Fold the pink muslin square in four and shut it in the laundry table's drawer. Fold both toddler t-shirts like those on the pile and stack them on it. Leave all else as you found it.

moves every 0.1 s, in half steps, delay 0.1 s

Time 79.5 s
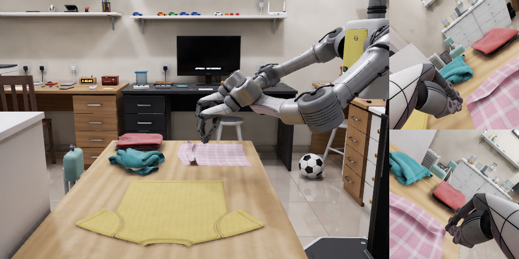C515 R508599649483599498401483503000t521560629i528562637m505546629r488555632e592557724 L513599583484599502599516499000t518451634i525441637m506452632r489445631e589557504

Rt503525483 L502498501
Rt503525483m500499500
R503496500t503525482
Rt503525482
Rt503525483
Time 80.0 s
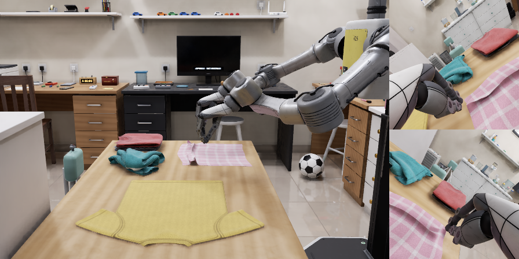C515 R507599649483599498401483503000t521560628i528562637m505545629r488555632e592557724 L513599583484599502599516499000t518451634i525441637m506452632r489445631e588557504

Rt503525483
Rt503525483
Rt503525483
Rt503525483
Rt503525483
Rt503525483
Rt503525483
Rt503525483
Rt503525483
Rt503525483
Rt503525483
Rt503525483
Rt503525483
Rt503525483
Rt503525483
Rt503525483
Rt503525483
Rt503525483
Rt503525483
Rt503525483
Rt503525483i492473488
R494504501t502521487m500502501r500501500 L496504502500500497500t499504501i499503499m501492503r500499500
R484512501500500497500t499506497i494482493m501506503 L486512505i500502499
R473520499499500494500t497486504i496494497m501513505r500505500 L477520507499500494500t499505500i499502498m501491503r500498500
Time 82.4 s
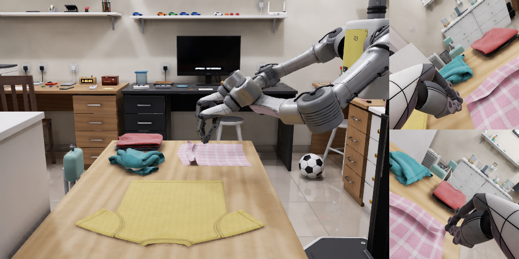C515 R507600649483599498401483503000t521560628i529562637m505545629r488555632e592557724 L512600583485599502599515499000t518451634i525441637m506452632r489445631e588557505

R464524497501500493500t496480506i497499499m501511505r500506500 L468526508501500493500t499507500i500498499m500491503r500497500
R460528496499500492500t497484505m501510504 L464528510501500493500t499506501i499501499
R461530498499500492500t498487504i499501500e478494470 L464530510501500493500t499506501i499500499m500492503
R464530497501500493500t499494501i499503500m500506501r500503500 L465530509501500493500t499505501i500499500m500495501r500497500
